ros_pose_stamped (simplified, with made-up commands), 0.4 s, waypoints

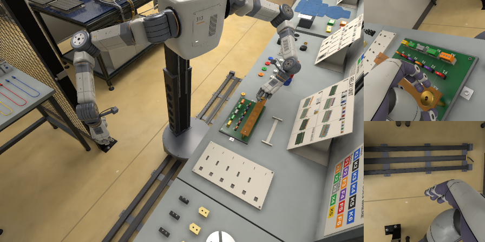R 62 -582 102, -66 24 -71, 67 -24 -70, 96, tips 15 -12 123, 21 106 124, 4 106 125, -13 107 122, -28 104 102. L 396 252 83, 0 0 -100, 17 99 0, 36, tips 15 -21 124, 24 -72 125, 6 -72 125, -10 -41 62, -22 -38 57. Base. Camera 786 -628 910, -51 37 -78, 60 80 -2
right_pose: {position: {x: 0.0618, y: -0.5820, z: 0.1017}, orientation: {x: -0.757, y: -0.531, z: 0.217, w: 0.313}}
right_gripper: {position: 0.0960}
right_thumb: {thumb_x: 0.0150, thumb_y: -0.0120, thumb_z: 0.1231}
right_index: {index_x: 0.0211, index_y: 0.1057, index_z: 0.1242}
right_middle: {middle_x: 0.0040, middle_y: 0.1062, middle_z: 0.1253}
right_ring: {ring_x: -0.0125, ring_y: 0.1067, ring_z: 0.1216}
right_little: {little_x: -0.0281, little_y: 0.1044, little_z: 0.1022}
left_pose: {position: {x: 0.3965, y: 0.2521, z: 0.0831}, orientation: {x: -0.084, y: -0.996, z: -0.002, w: 0.002}}
left_gripper: {position: 0.0362}
left_thumb: {thumb_x: 0.0149, thumb_y: -0.0210, thumb_z: 0.1239}
left_index: {index_x: 0.0237, index_y: -0.0725, index_z: 0.1252}
left_middle: {middle_x: 0.0060, middle_y: -0.0720, middle_z: 0.1246}
left_ring: {ring_x: -0.0101, ring_y: -0.0408, ring_z: 0.0621}
left_little: {little_x: -0.0217, little_y: -0.0384, little_z: 0.0572}
base: {forward: 0.0000, left: 0.0000, turn_left: 0.000}

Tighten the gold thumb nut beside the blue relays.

right_pose: {position: {x: 0.0618, y: -0.5817, z: 0.1008}, orientation: {x: -0.758, y: -0.534, z: 0.213, w: 0.309}}
right_thumb: {thumb_x: 0.0149, thumb_y: -0.0119, thumb_z: 0.1231}
left_pose: {position: {x: 0.3977, y: 0.2537, z: 0.0831}, orientation: {x: 0.252, y: -0.968, z: 0.000, w: -0.001}}
left_gripper: {position: 0.0357}
left_thumb: {thumb_x: 0.0151, thumb_y: -0.0206, thumb_z: 0.1239}
left_index: {index_x: 0.0237, index_y: -0.0724, index_z: 0.1251}
left_middle: {middle_x: 0.0060, middle_y: -0.0718, middle_z: 0.1248}
left_ring: {ring_x: -0.0101, ring_y: -0.0409, ring_z: 0.0654}
left_little: {little_x: -0.0216, little_y: -0.0387, little_z: 0.0587}
